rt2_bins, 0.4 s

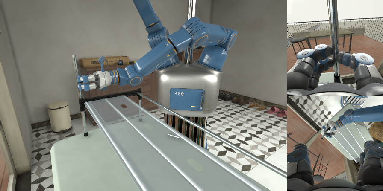R 458 -337 1323, 0 0 -100, 0 100 0, 115, tips 0 -72 116, 15 70 117, -15 70 117. L 529 -411 991, 61 -79 0, -79 -61 0, 2, tips 0 13 105, 15 -12 109, -15 -12 109. Camera 1096 -23 1141, -92 -22 -32, -23 97 -2

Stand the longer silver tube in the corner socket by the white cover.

0 128 128 128 128 128 128 0 128 128 128 128 128 128 128 128 128 128 128 127 128 128 128 255 128 128 128 128 128 128 128 128 128
